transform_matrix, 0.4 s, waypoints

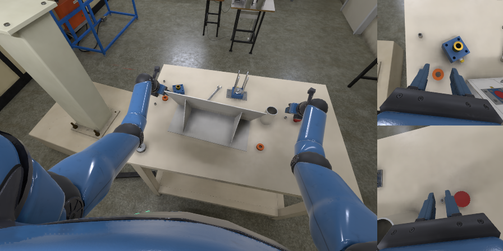R 756 -412 65, 57 -1 -82, -2 -100 0, 26. L 764 287 63, 55 -16 -82, -28 -96 0, 52. Base. Head 11 57. Camera 98 13 802, 53 10 -84, 19 -98 0
right matrix: 0.820 -0.021 0.571 0.756 -0.017 -1.000 -0.012 -0.412 0.572 0.000 -0.821 0.065; gripper: 0.026
left matrix: 0.786 -0.283 0.550 0.764 -0.231 -0.959 -0.162 0.287 0.574 0.000 -0.819 0.063; gripper: 0.052
base: 0.000 0.000 0.000
head: 0.193 1.002

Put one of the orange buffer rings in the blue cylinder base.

right matrix: 0.822 -0.021 0.570 0.757 -0.018 -1.000 -0.011 -0.412 0.570 -0.001 -0.822 0.126
left matrix: 0.786 -0.282 0.550 0.765 -0.231 -0.959 -0.163 0.287 0.574 0.001 -0.819 0.124
